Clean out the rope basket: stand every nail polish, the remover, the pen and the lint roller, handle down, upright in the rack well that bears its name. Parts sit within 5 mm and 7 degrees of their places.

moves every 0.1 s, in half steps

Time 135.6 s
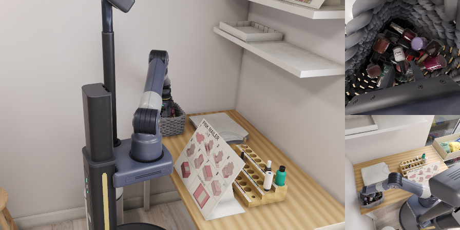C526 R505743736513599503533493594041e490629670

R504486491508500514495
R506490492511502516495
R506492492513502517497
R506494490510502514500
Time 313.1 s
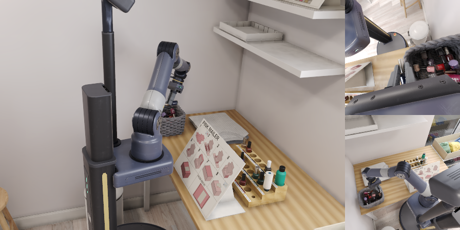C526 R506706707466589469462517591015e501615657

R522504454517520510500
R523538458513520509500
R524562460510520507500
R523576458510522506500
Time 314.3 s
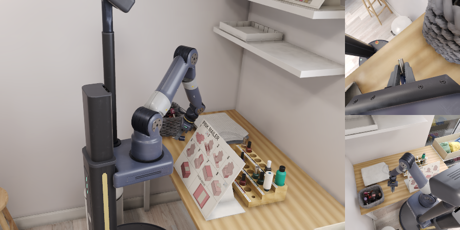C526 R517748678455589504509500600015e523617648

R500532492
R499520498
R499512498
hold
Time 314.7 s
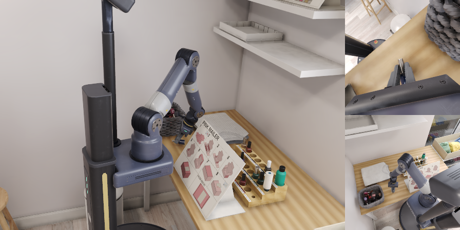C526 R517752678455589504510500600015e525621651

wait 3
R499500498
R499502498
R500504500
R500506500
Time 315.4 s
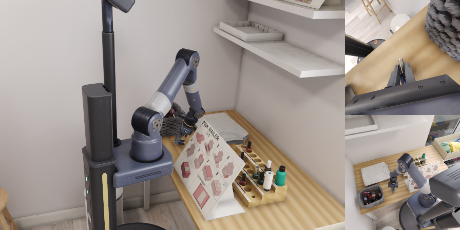C526 R517753678455589504510500600015e525621651

R499508498
R499508498
R499508498
R499508498
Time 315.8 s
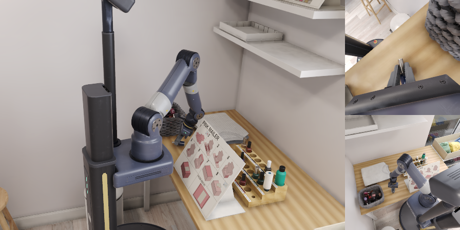C526 R517755678455589504510500600015e526623652

R501508498
R501508498
R499508498
R499498498
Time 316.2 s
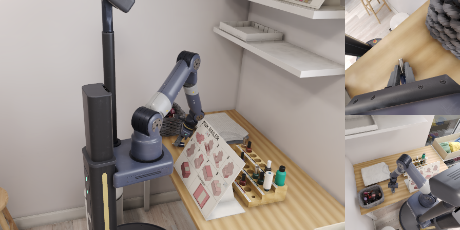C526 R517757678455589504510500600015e527625653

hold
hold
hold
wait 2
R499498498500500500515
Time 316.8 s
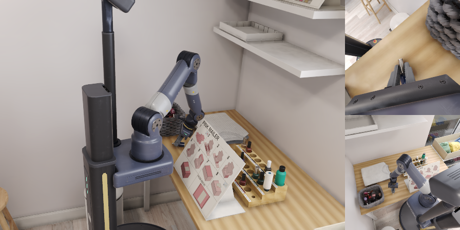C526 R518756678455589504510500600015e527624653

hold
hold
hold
hold
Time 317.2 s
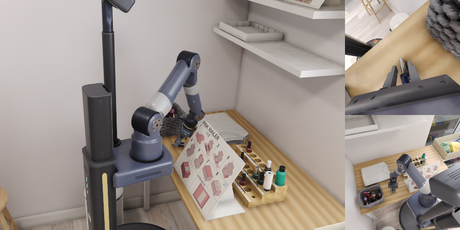C526 R517756678455589504510500600030e526624653

R499496498
R499492498
R501484498
R504474499
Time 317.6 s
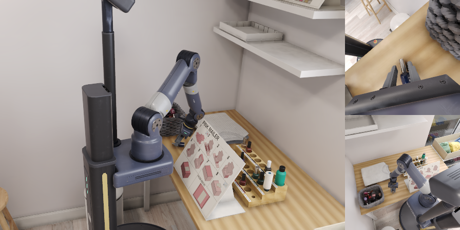C526 R518754678455589504510500600030e526623652

R501468498500498500500
R498466494500496500500
R493472490499488498500
R488482487498480499504
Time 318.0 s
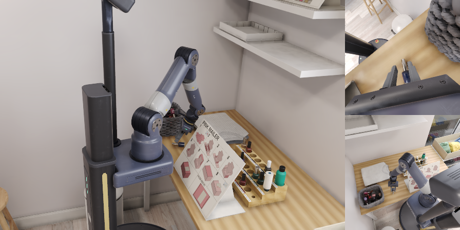C526 R517748677455589502505500600030e523618649

R484494482497472497500
R481500478497468497500
R481502476495466497500
R483504476495464497500
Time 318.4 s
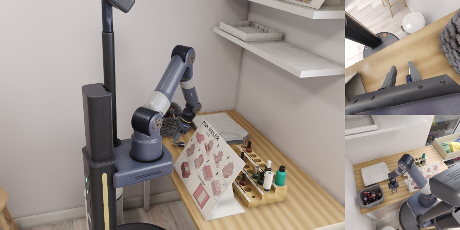C526 R514748673458590489482503598034e519617651

R485504477495464497500
R487502477495464497503
R490500478495464497500
R491500477495466497500
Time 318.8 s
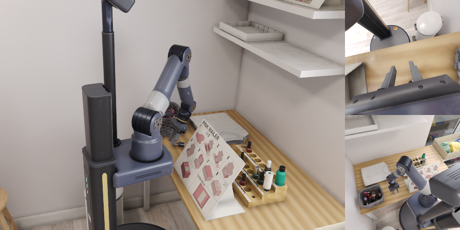C526 R511748669464590477459507591037e515617654

R494500479493466498496
R495500481493464498500
R497500482495464497500
R498498480495464497500
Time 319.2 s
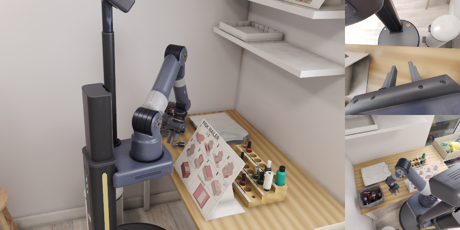C526 R510749664475590463434512574033e511618657

R501498481493464498500
R502498485493466498500
R502498487493466498500
R502498485493464498505
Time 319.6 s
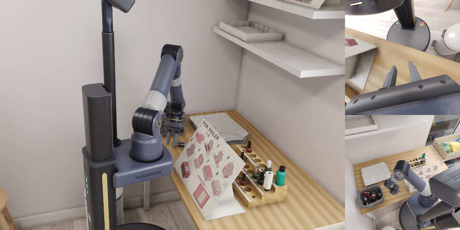C526 R510748661488588453417517553033e506618659

R504498486491466498500
R507498488491466496500
R508498491493466496500
R506498492493464498500
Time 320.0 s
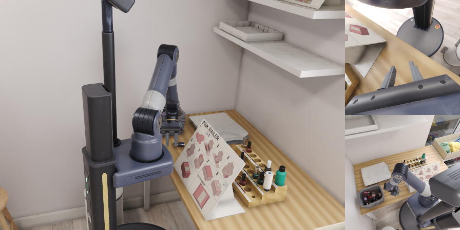C526 R511748659503585447406521528038e501619661

R506498492491464498500
R507498494491466498500
R508498498491466498503
R508496500491466496500
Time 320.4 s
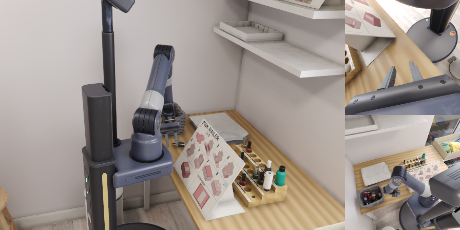C526 R513748658519581444403523501040e496620664

R508496500489466497496
R509498502489466499500
R509500504491466498500
R508498506491466496500
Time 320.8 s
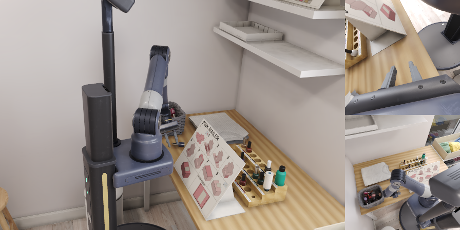C526 R515748659535576445406524474036e491622666

R509498508489466497500
R507498509489466497500
R505500511489466497500
R506500513489466497500
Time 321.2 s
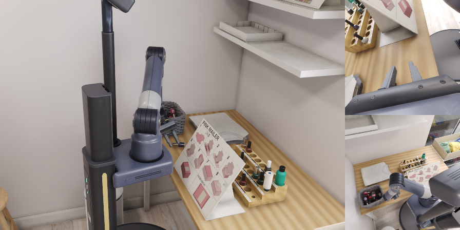C526 R516747661550570450417522449036e486624668

R504500515489466497500
R502500514489466497500
R502500516489466497500
R501500518489466497500
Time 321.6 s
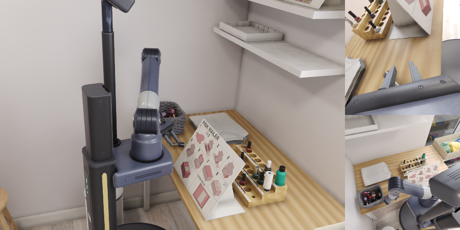C526 R517748664562566457432519430036e480627670

R499500519489466497500
R497500520486466496500
R496500522486466496500
R494500523488468495500
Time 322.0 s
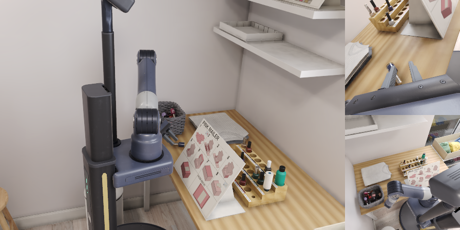C526 R516748670575560470455512411036e474630671

R492500523488466495500
R490500524489466497500
R490500524489470497500
R490500522491474496500
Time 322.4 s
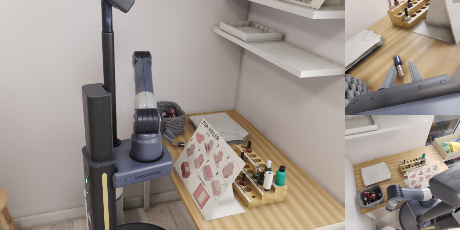C526 R514748675582555484479504402036e468632672

R492500517493480496500
R494500510495486497500
R497500505498492499500
hold
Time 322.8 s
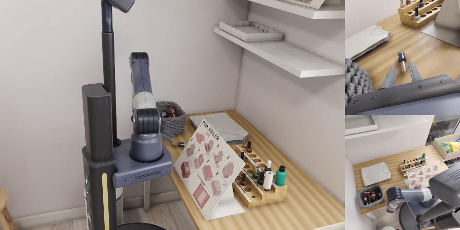C526 R513748678585553492490500400036e465633672

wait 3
R502500499
hold
hold
R501500498
R501502498
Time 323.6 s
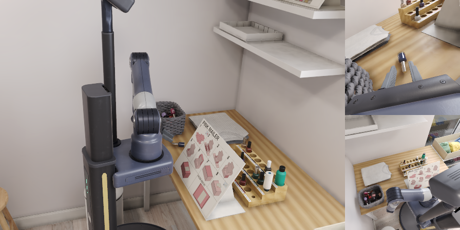C526 R513748678585553492490500400036e466633672

R503502497500500500503
R506504498
R506508498500500500495
R506510498
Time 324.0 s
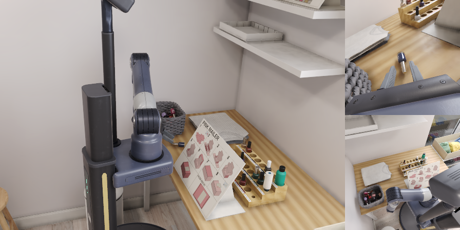C526 R514750678585553491490500401035e466635673

R506508498501500502496
R506508498
R506508498
R506510498500498500500
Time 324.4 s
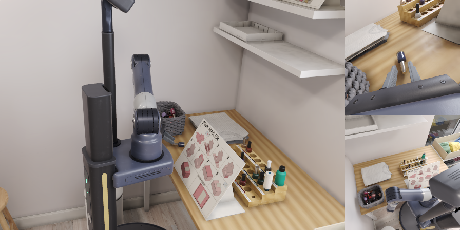C526 R515752678584553492490500401031e467636674

R508510498
R508508498
R508508500500500500503
R508508498
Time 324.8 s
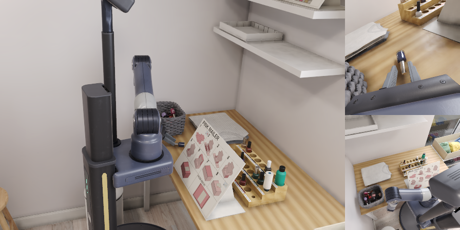C526 R517754678584553492491500400033e468638675

R508508498
R508508498501500502496
R508508498
R506506498
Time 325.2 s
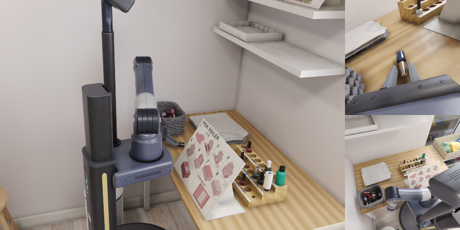C526 R518756678584554492491500400030e470640676

R506506498
hold
R504502499
hold
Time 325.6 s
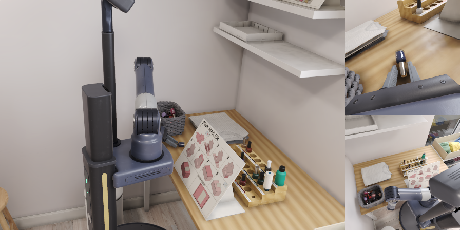C526 R519757678584554492491500400030e471641677

hold
R499498498500500500495
hold
hold
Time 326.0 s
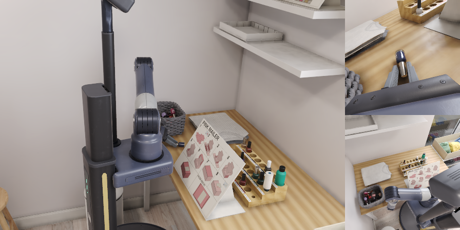C526 R519757678584554492491500400025e471641677

R501500498502500499495
hold
R499500498500500500495
hold
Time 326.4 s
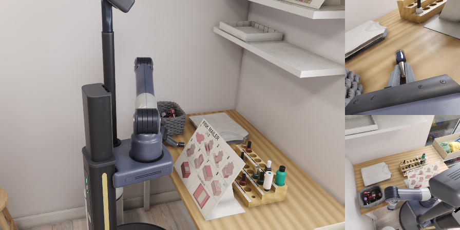C526 R519757678584554492491500400016e471641677

R500498500500500500495
hold
R501500498500500500495
R501500498
hold
R499498498500500500504
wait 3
